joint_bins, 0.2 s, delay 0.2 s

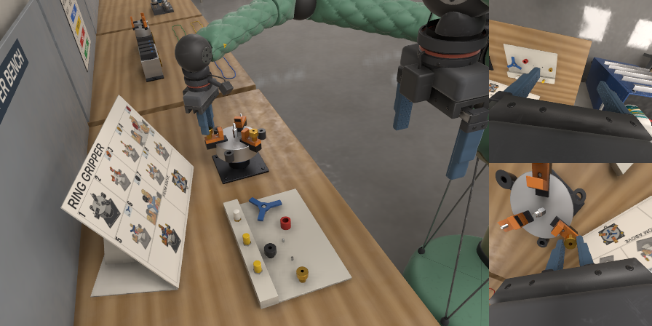R joints 104 38 -99 82 -79 91 -103, 907 -225 154, 0 0 -100, 55 84 0, 24. L joints 140 54 -114 109 121 -98 51, 655 301 376, 0 0 -100, 0 100 0, 110. Torso joints 550. Camera 964 657 686, -13 -78 -61, -97 24 -10

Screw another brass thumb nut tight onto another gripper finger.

129 128 126 128 130 127 210 0 128 128 128 128 128 128 128 255 128
